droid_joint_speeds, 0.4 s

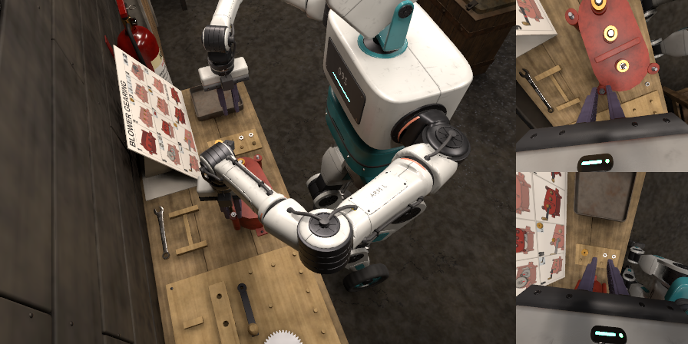R joints 94 54 -90 119 -86 92 -27, 392 -217 968, 0 0 -100, -100 -3 0, 24. L joints 99 26 -107 95 97 -77 -38, 469 102 916, 0 0 -100, -97 25 0, 21. Torso joints 378. Base. Camera 459 559 1824, -8 -52 -85, -96 27 -7

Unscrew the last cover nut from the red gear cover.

[0.00, 0.00, 0.00, 0.00, 0.00, 0.00, 0.00, 0.81, -0.05, 0.02, 0.07, 0.01, -0.04, -0.05, -2.21, 0.84, -0.002, 0.000, 0.000, 0.000]
